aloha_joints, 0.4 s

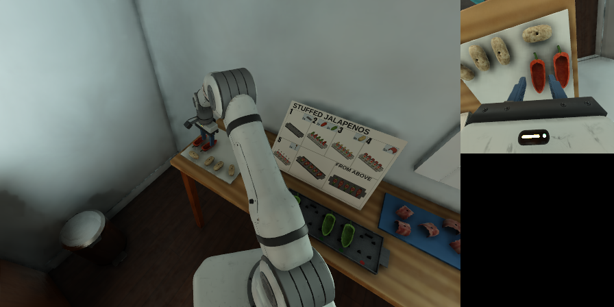R joints -12 53 77 0 50 -114, 698 133 885, 0 0 -100, 81 59 0, 47. Torso joints 539. Base. Head -9 48. Camera 1 138 1568, 65 -11 -75, -16 -99 0
[-0.206, 0.931, 1.339, -0.001, 0.868, -1.990, 0.43, 0.539, 0.000, 0.000, 0.000, -0.160, 0.846]

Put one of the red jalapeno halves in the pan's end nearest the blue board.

[-0.206, 0.949, 1.336, -0.001, 0.852, -1.988, 0.43, 0.539, 0.000, 0.000, 0.000, -0.160, 0.846]
